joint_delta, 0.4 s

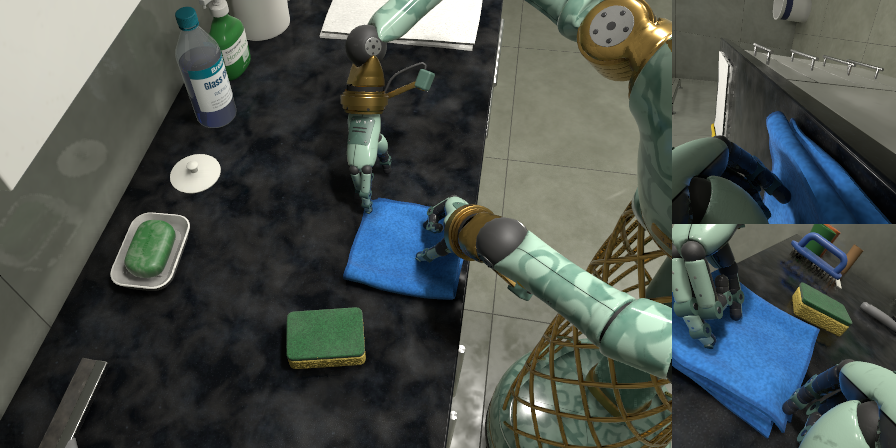R joints 48 96 114 101 -55 -49 -43, 326 -325 15, -13 16 -98, 82 57 -2, 44, tips 12 1 105, 13 78 105, 5 37 62. L joints 84 -9 78 76 -75 -31 -73, 324 -209 16, 40 -40 -83, 71 70 0, 26, tips 11 -13 105, 12 -65 105, 6 -37 63. Torso joints 705. Camera 641 166 724, -26 -53 -81, -85 53 -7

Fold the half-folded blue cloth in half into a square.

R500502497491507493488499t500500500i500499500m500500500 L495495501489504494492499t503499500i501499500m500500500
